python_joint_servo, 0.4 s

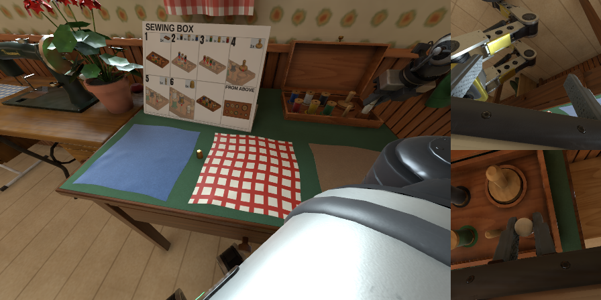R joints 79 125 -79 91 -90 61 13, 206 -729 852, 37 -37 -85, -70 -71 0, 19. L joints 69 119 -51 134 133 -94 -81, 191 334 893, -8 -36 -93, 97 -23 0, 110. Torso joints 232. Base. Head -35 46. Camera 106 -46 1107, 57 -40 -72, -57 -82 0
right.servo_j([1.379, 2.181, -1.382, 1.586, -1.577, 1.059, 0.222])
right.gripper.move(0.019)
left.servo_j([1.201, 2.070, -0.892, 2.340, 2.323, -1.638, -1.418])
left.gripper.move(0.110)
torso.move(0.232)
base.move(0.000, 0.000, 0.000)
head.move(-0.612, 0.803)

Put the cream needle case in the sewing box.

right.servo_j([1.364, 2.184, -1.413, 1.594, -1.572, 1.016, 0.228])
right.gripper.move(0.015)
left.servo_j([1.201, 2.068, -0.886, 2.338, 2.327, -1.643, -1.414])
torso.move(0.231)
